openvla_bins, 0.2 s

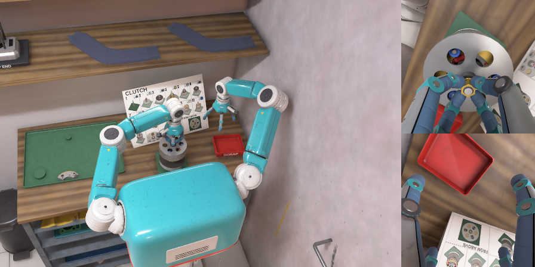R 91 -74 1881, -9 65 75, -100 -4 -9, 126, tips 0 -73 123, 72 0 123, 0 72 123, -72 0 123. L -126 34 1771, -9 65 75, -100 -6 -6, 14, tips 0 14 123, 14 0 123, 0 -13 123, -14 0 123. Base. Camera 1555, 9 -65 -75

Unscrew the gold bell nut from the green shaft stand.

128 128 128 128 128 128 255 128 128 128 128 128 128 128 128 128 128 128 128 128 128 128 124 154 158 37 128 131 128 130 128 128 128 126 128 126 128 128 128 128 128
